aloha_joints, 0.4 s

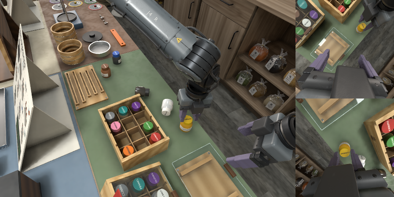R joints 47 -6 -98 62 -65 -36 128, 315 90 878, 0 0 -100, 41 -91 0, 38. L joints 30 39 -42 78 -80 -16 1, 430 228 969, -11 -41 -91, -97 25 0, 94. Torso joints 655. Base. Camera 711 61 1415, -61 -19 -77, -31 95 1
[0.529, 0.689, -0.727, 1.367, -1.397, -0.278, 0.019, 1.00, 0.816, -0.103, -1.708, 1.087, -1.127, -0.628, 2.241, 0.40, 0.655, 0.000, 0.000, 0.000]

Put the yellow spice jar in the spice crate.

[0.529, 0.690, -0.727, 1.367, -1.398, -0.278, 0.019, 1.00, 0.796, -0.124, -1.729, 1.023, -1.077, -0.620, 2.194, 0.47, 0.655, 0.000, 0.000, 0.000]
